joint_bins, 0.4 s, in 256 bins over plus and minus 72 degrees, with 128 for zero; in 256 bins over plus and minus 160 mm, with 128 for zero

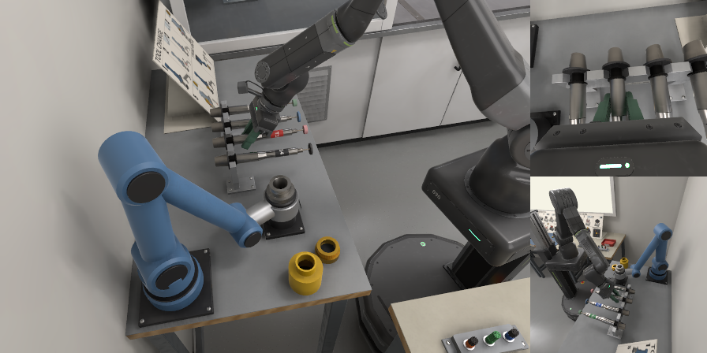R joints 41 53 77 40 26 118, 553 -414 97, 55 -11 -83, -21 -98 -1, 26. Torso joints 500. Camera 728 299 758, -20 -64 -75, -93 36 -6

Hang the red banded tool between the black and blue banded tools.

128 129 128 129 127 127 0 128
